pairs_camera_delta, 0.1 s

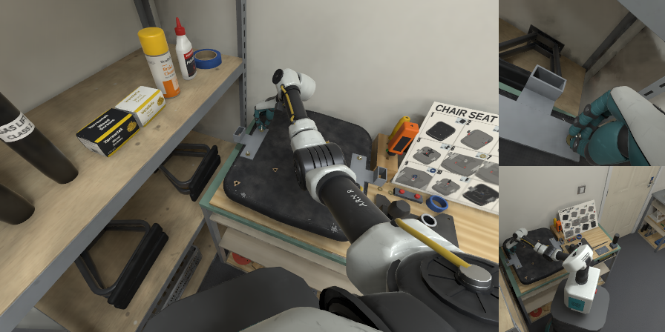R 51 -160 833, -7 63 77, -84 -45 30, 0, tips 15 39 125, 24 53 126, 6 56 125, -10 42 59, -22 41 54. Base. Head -20 50. Camera 677, 0 -63 -78

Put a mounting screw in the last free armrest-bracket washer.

position x=+0 y=+0 z=+1 grip=-1 thumb thumb_x=+0 thumb_y=+6 thumb_z=-2 index index_x=-1 index_y=-2 index_z=-1 middle middle_x=+1 middle_y=-3 middle_z=-1 ring ring_x=+0 ring_y=+0 ring_z=+0 little little_x=+0 little_y=+0 little_z=+0
